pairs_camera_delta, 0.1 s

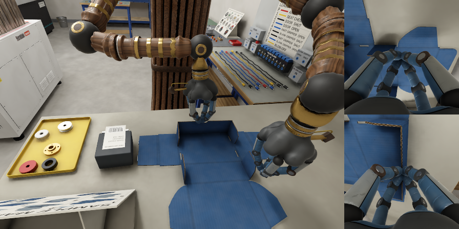R 119 18 697, 8 86 50, 64 -44 64, 6, tips 0 -11 177, 10 2 181, -1 14 180, -10 2 177. L 294 171 516, -6 76 65, 78 44 -45, 2, tips 0 11 180, 12 1 180, 1 -11 180, -11 -1 181. Base. Camera 549, 6 -76 -64

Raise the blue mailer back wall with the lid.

R: position x=-2 y=+11 z=+9 rotation rx=+0.4 ry=-0.7 rz=+0.7 grip=-6 thumb thumb_x=+0 thumb_y=+2 thumb_z=-1 index index_x=-6 index_y=-2 index_z=-3 middle middle_x=-1 middle_y=-7 middle_z=-4 ring ring_x=+2 ring_y=+2 ring_z=+0 | L: position x=-3 y=+18 z=+16 rotation rx=+0.1 ry=+0.0 rz=+0.0 grip=-2 thumb thumb_x=+0 thumb_y=-5 thumb_z=-3 index index_x=-7 index_y=+1 index_z=-4 middle middle_x=+1 middle_y=+8 middle_z=-4 ring ring_x=+7 ring_y=-1 ring_z=-4 | base forward=+0 left=+0 turn_left=+0.0
